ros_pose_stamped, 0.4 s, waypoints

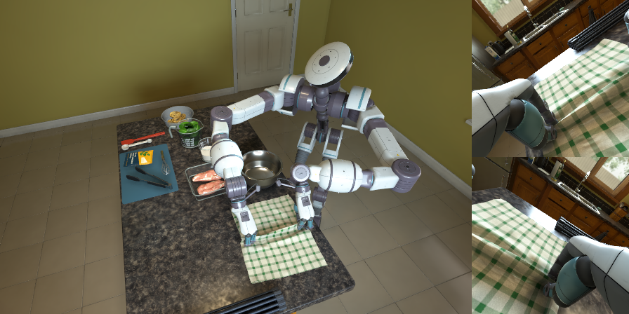R 942 -67 23, 0 0 -100, 75 66 0, 0, tips 22 47 152, 25 69 154, 5 63 155. L 777 118 27, 1 0 -100, -75 -67 -1, 0, tips 20 -47 152, 31 -63 155, 3 -61 153. Camera 1636 254 1156, -67 -36 -65, -45 89 -3
right_pose: {position: {x: 0.9424, y: -0.0669, z: 0.0233}, orientation: {x: -0.411, y: -0.911, z: 0.000, w: 0.001}}
right_gripper: {position: 0.0000}
right_thumb: {thumb_x: 0.0216, thumb_y: 0.0467, thumb_z: 0.1524}
right_index: {index_x: 0.0251, index_y: 0.0687, index_z: 0.1536}
right_middle: {middle_x: 0.0055, middle_y: 0.0634, middle_z: 0.1545}
left_pose: {position: {x: 0.7769, y: 0.1178, z: 0.0268}, orientation: {x: -0.913, y: 0.408, z: -0.002, w: 0.002}}
left_gripper: {position: 0.0000}
left_thumb: {thumb_x: 0.0205, thumb_y: -0.0470, thumb_z: 0.1524}
left_index: {index_x: 0.0308, index_y: -0.0628, index_z: 0.1550}
left_middle: {middle_x: 0.0032, middle_y: -0.0609, middle_z: 0.1534}

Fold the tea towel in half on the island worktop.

right_pose: {position: {x: 0.9427, y: -0.0686, z: 0.1049}, orientation: {x: -0.411, y: -0.912, z: 0.003, w: 0.004}}
right_gripper: {position: 0.0004}
right_thumb: {thumb_x: 0.0262, thumb_y: 0.0813, thumb_z: 0.1364}
right_index: {index_x: 0.0285, index_y: 0.0468, index_z: 0.1437}
right_middle: {middle_x: 0.0066, middle_y: 0.0522, middle_z: 0.1480}
left_pose: {position: {x: 0.7765, y: 0.1181, z: 0.1088}, orientation: {x: -0.913, y: 0.408, z: -0.001, w: 0.004}}
left_thumb: {thumb_x: 0.0264, thumb_y: -0.0829, thumb_z: 0.1364}
left_index: {index_x: 0.0276, index_y: -0.0359, index_z: 0.1419}
left_middle: {middle_x: 0.0065, middle_y: -0.0501, middle_z: 0.1474}
